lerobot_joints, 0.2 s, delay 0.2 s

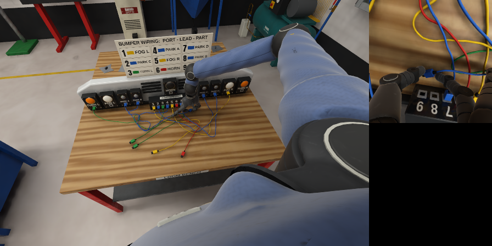R joints 79 53 -112 92 -55 -20 53, 762 -469 884, 17 -12 -98, 28 96 -7, 76, tips 0 -24 177, 15 127 155, -15 23 178. Torso joints 944. Base. Head -30 53. Camera 121 -47 1752, 52 -30 -80, -51 -86 0
{"j1.pos": 78.5, "j2.pos": 53.2, "j3.pos": -112.1, "j4.pos": 91.8, "j5.pos": -55.3, "j6.pos": -19.6, "j7.pos": 53.1, "grip.pos": 50, "thumb_x.pos": 0.0, "thumb_y.pos": -24.1, "thumb_z.pos": 176.7, "index_x.pos": 15.2, "index_y.pos": 126.6, "index_z.pos": 154.9, "middle_x.pos": -15.2, "middle_y.pos": 22.9, "middle_z.pos": 178.5, "t1.pos": 944.1, "forward.pos": 0.0, "left.pos": 0.0, "turn_left.pos": 0.0, "pan.pos": -30.5, "tilt.pos": 52.6}

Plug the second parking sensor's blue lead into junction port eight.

{"j1.pos": 78.3, "j2.pos": 51.9, "j3.pos": -111.5, "j4.pos": 91.0, "j5.pos": -57.9, "j6.pos": -19.7, "j7.pos": 62.5, "grip.pos": 50, "thumb_x.pos": 0.0, "thumb_y.pos": -24.0, "thumb_z.pos": 176.4, "index_x.pos": 15.2, "index_y.pos": 126.3, "index_z.pos": 155.2, "middle_x.pos": -15.2, "middle_y.pos": 22.7, "middle_z.pos": 178.6, "t1.pos": 944.5, "forward.pos": 0.0, "left.pos": 0.0, "turn_left.pos": 0.0, "pan.pos": -30.4, "tilt.pos": 52.6}
